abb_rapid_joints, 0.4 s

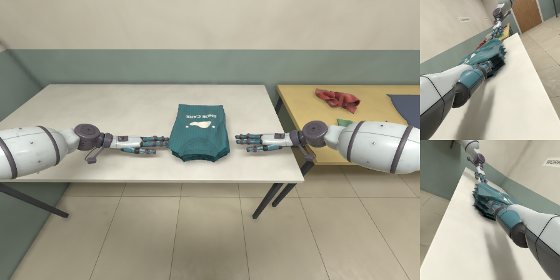R joints 93 65 -101 100 134 -28 -72, 642 -237 828, 7 26 -96, 37 89 27, 35, tips 73 128 92, 37 177 120, 6 190 126. L joints 89 68 -98 92 145 -35 -87, 648 320 806, 8 -27 -96, -36 89 -28, 35, tips 72 -128 92, 37 -177 120, 6 -189 126. Torso joints 487. Base. Head 0 49. Camera 190 0 1449, 66 0 -75, 0 -100 0
T_ROB_R: MoveAbsJ [93.1,64.8,-100.9,100.2,134.4,-27.9,-71.9], vmax, fine, tool0;
T_ROB_R: g_MoveTo 35.3;
T_ROB_R: Set_thumb [73.1,127.7,91.9];
T_ROB_R: Set_index [37.4,177.4,119.8];
T_ROB_R: Set_middle [6.0,189.5,126.1];
T_ROB_L: MoveAbsJ [89.0,67.7,-97.9,92.3,144.5,-35.5,-87.0], vmax, fine, tool0;
T_ROB_L: g_MoveTo 35.3;
T_ROB_L: Set_thumb [72.2,-127.7,91.8];
T_ROB_L: Set_index [37.3,-177.5,119.6];
T_ROB_L: Set_middle [6.2,-189.5,126.1];
Set_torso [487.1];
Set_base [0.0,0.0,0.0];
Set_head [0.0,48.8];

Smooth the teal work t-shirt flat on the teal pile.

T_ROB_R: Set_thumb [72.7,127.9,92.0];
T_ROB_R: Set_index [37.4,177.3,119.9];
T_ROB_R: Set_middle [6.0,189.5,126.2];
T_ROB_L: MoveAbsJ [89.5,67.4,-98.1,93.8,143.1,-34.3,-84.9], vmax, fine, tool0;
T_ROB_L: g_MoveTo 35.7;
T_ROB_L: Set_index [37.6,-176.9,120.0];
T_ROB_L: Set_middle [6.2,-189.6,125.9];
Set_head [-0.1,48.8];
